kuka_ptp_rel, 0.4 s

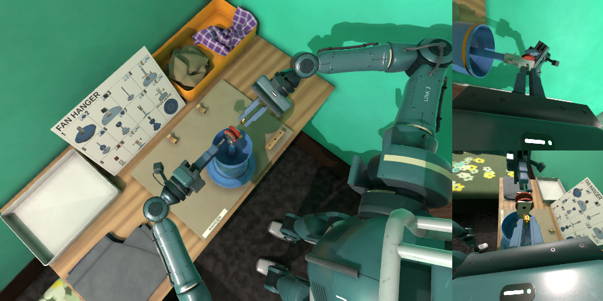R joints 98 99 -105 122 134 -40 -83, 402 -290 369, 48 73 -49, 88 -34 34, 12. L joints 54 1 -53 62 128 -68 9, 452 -173 370, -38 -93 0, 0 0 100, 9. Torso joints 506. Base. Camera 347 18 1059, 10 -28 -95, -94 -34 0

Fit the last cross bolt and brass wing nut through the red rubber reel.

R: PTP_REL {A1 0.00, A2 -0.01, A3 -0.02, A4 -0.05, A5 0.06, A6 -0.01, A7 -0.07}
R: GRIP(0.0)
L: PTP_REL {A1 -1.03, A2 0.53, A3 -0.42, A4 2.86, A5 -0.72, A6 1.61, A7 1.16}
L: GRIP(0.0)
